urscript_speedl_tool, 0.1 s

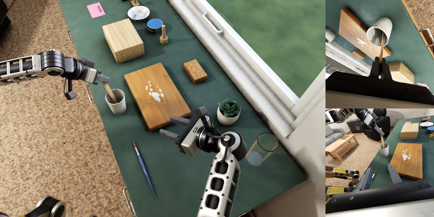R 2 637 347, -73 44 52, 58 0 81, 44. L -233 672 566, 49 79 36, -79 23 57, 6. Camera 829, -2 84 54, 100 3 0

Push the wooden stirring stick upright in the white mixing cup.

speedl(in_tool([0.000, 0.000, 0.000, 0.00, 0.00, 0.00]), a=5) # right
rq_move(153) # right
speedl(in_tool([-0.004, 0.008, -0.002, -0.25, 0.04, 0.17]), a=5) # left
rq_move(246) # left
